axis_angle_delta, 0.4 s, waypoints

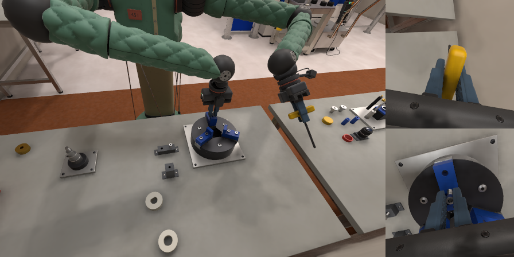R 618 287 129, 0 0 -100, -11 99 0, 12. L 757 568 231, 73 34 -60, 69 -28 67, 17. Camera 1131 113 648, -64 12 -76, 11 99 6

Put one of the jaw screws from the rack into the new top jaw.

right position: 0.0 0.0 -1.0; rotation: -0.37 0.93 -0.02 0.4; gripper: 0.0
left position: 0.0 0.0 0.0; rotation: -0.51 0.81 -0.29 0.5; gripper: 0.0
